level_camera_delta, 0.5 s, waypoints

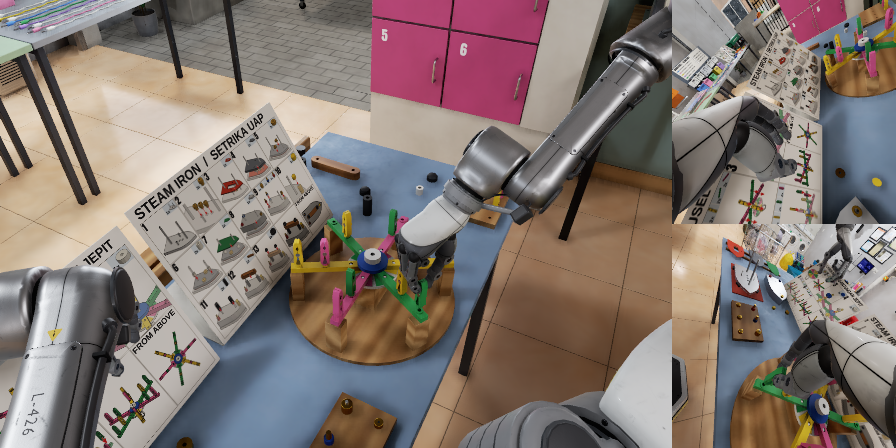R 127 641 587, -3 100 -2, -90 -3 -42, 0, tips 17 39 134, 19 60 135, 7 48 67, -11 46 60. L -288 560 405, 0 100 0, 7 0 -100, 32, tips 15 -27 134, 25 -75 135, 7 -75 135, -11 -44 71. Base. Camera 804, -1 66 76, 100 2 0

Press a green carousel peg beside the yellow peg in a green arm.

R502506500500497500501t504526489i503475488m500500501r500500500 L500501500500500500499t500501500i500501500m500500500r500500500 B500500500
